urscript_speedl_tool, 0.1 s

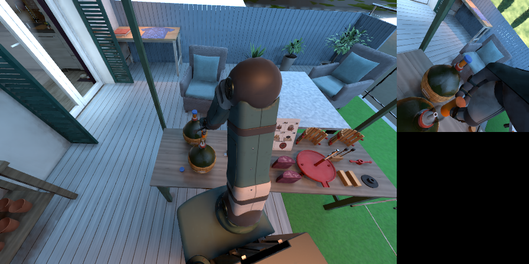R 31 664 529, 0 100 0, -19 0 98, 15, tips 15 31 124, 21 62 125, 4 59 125. Base. Head -17 52. Camera 1804, 0 78 62, 100 0 0

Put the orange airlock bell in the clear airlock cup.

speedl(in_tool([0.004, 0.001, 0.000, 0.00, 0.00, 0.00]), a=5)
rq_move(254)
set_thumb([0.000, 0.000, 0.000])
set_index([0.000, 0.000, 0.000])
set_middle([0.000, 0.000, 0.000])
set_base([0.000, 0.000, 0.00])
set_head([0.00, 0.00])
